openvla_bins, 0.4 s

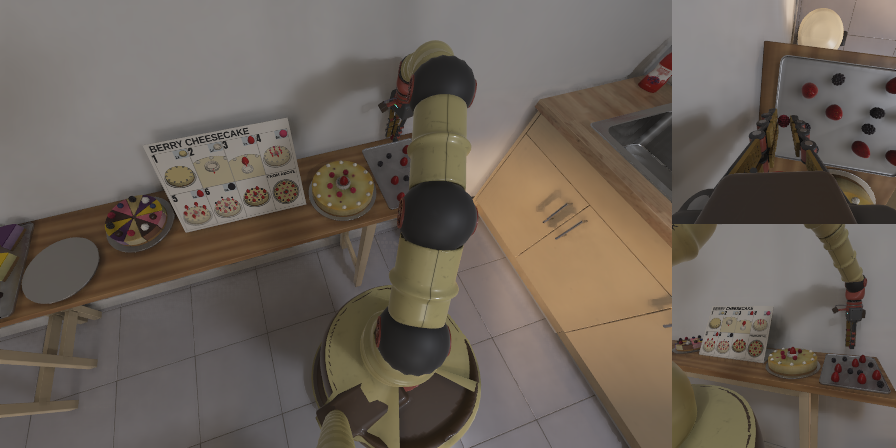R 222 -343 1094, -2 41 91, 46 81 -35, 20. Base. Camera 865, 0 -49 -87

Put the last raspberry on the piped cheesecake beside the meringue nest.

129 117 108 128 137 144 31 128 128 128
